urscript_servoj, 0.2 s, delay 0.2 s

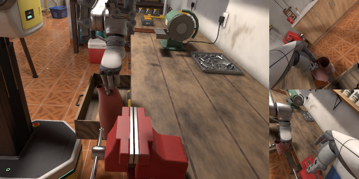R joints 23 79 22 103 97 -98 -9, 519 -554 512, 0 0 -100, 85 53 0, 57, tips 10 1 134, 16 101 135, 7 47 80, -11 43 71. L joints 95 -4 -84 72 89 -42 -3, 506 -374 263, 7 0 -100, 11 99 1, 0, tips 17 -42 135, 19 -57 136, 7 -49 68, -11 -47 60. Torso joints 705. Camera 555 -963 613, 5 86 -50, 100 -2 7
servoj([0.3947, 1.3752, 0.3844, 1.7915, 1.6915, -1.7112, -0.1615]) # right
rq_move(114) # right
set_thumb([0.010, 0.001, 0.134]) # right
set_index([0.016, 0.101, 0.135]) # right
set_middle([0.007, 0.047, 0.080]) # right
set_ring([-0.011, 0.043, 0.071]) # right
servoj([1.6499, -0.0644, -1.4657, 1.2571, 1.5535, -0.7250, -0.0490]) # left
rq_move(255) # left
set_thumb([0.017, -0.042, 0.135]) # left
set_index([0.019, -0.057, 0.136]) # left
set_middle([0.007, -0.049, 0.068]) # left
set_ring([-0.011, -0.047, 0.060]) # left
set_torso([0.705])

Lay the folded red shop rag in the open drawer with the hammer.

servoj([0.3896, 1.3732, 0.3878, 1.7932, 1.6901, -1.7103, -0.1628]) # right
set_ring([-0.011, 0.044, 0.072]) # right
servoj([1.6153, 0.0889, -1.5407, 1.4753, 1.4657, -0.6599, 0.0548]) # left
set_thumb([0.020, -0.063, 0.127]) # left
set_index([0.022, -0.036, 0.127]) # left
set_ring([-0.011, -0.046, 0.060]) # left
set_torso([0.707])
